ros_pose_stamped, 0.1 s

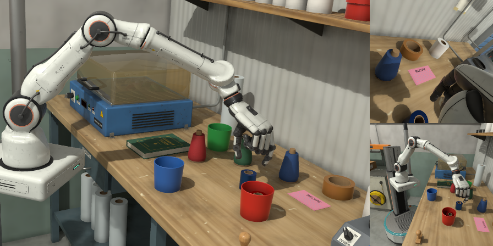R 776 211 115, 0 -1 -100, 97 -24 0, 45, tips 21 20 176, 21 113 178, 9 61 105, -14 57 94, -30 55 85. Camera 899 -1310 715, -22 92 -31, 96 26 8
pose: {position: {x: 0.7761, y: 0.2109, z: 0.1151}, orientation: {x: 0.787, y: 0.616, z: -0.003, w: 0.002}}
gripper: {position: 0.0453}
thumb: {thumb_x: 0.0210, thumb_y: 0.0203, thumb_z: 0.1764}
index: {index_x: 0.0212, index_y: 0.1125, index_z: 0.1778}
middle: {middle_x: 0.0092, middle_y: 0.0614, middle_z: 0.1050}
ring: {ring_x: -0.0141, ring_y: 0.0571, ring_z: 0.0938}
little: {little_x: -0.0301, little_y: 0.0555, little_z: 0.0849}

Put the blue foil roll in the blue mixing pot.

pose: {position: {x: 0.7757, y: 0.2110, z: 0.1151}, orientation: {x: 0.787, y: 0.617, z: -0.002, w: -0.001}}
gripper: {position: 0.0451}
thumb: {thumb_x: 0.0213, thumb_y: 0.0196, thumb_z: 0.1764}
index: {index_x: 0.0211, index_y: 0.1130, index_z: 0.1779}
middle: {middle_x: 0.0093, middle_y: 0.0615, middle_z: 0.1046}
ring: {ring_x: -0.0142, ring_y: 0.0572, ring_z: 0.0939}
little: {little_x: -0.0295, little_y: 0.0554, little_z: 0.0846}
